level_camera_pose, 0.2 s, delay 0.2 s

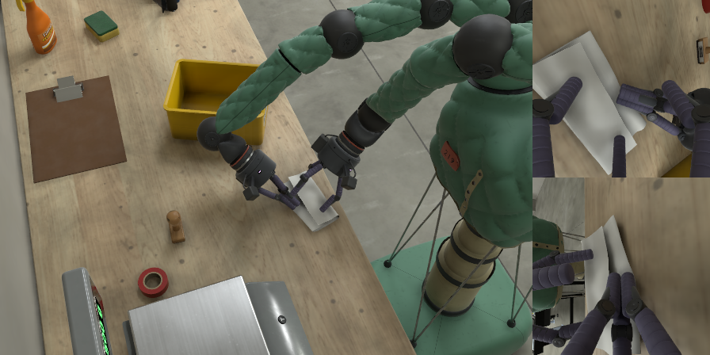R 59 1134 757, 73 57 -37, -65 41 -65, 2. L 87 1111 763, -60 71 -37, -60 -70 -38, 87. Camera 1149, 0 81 59, 100 0 0
R515783439573557463435541435002 L522778441440571463440430462087

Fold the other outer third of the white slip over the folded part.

R515780439573557463435541436000
